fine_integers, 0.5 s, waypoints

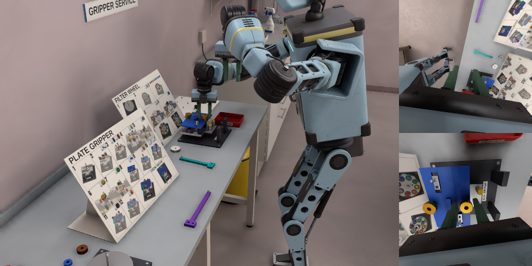R 475 -46 103, 0 0 -100, -100 7 0, 35. L 350 270 392, 0 1 -100, 97 -24 -1, 32. Base. Camera 336 1596 828, 9 -89 -44, -100 -9 -1
47538,-4580,10275,-21435,22954,40,3463,35046,26986,39212,-24712,-19274,-19,3234,0,0,0

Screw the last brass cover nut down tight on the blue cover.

47481,-4450,10249,-29094,11855,19,3463,35042,27011,39206,-24713,-19275,-19,3234,-5,3,1
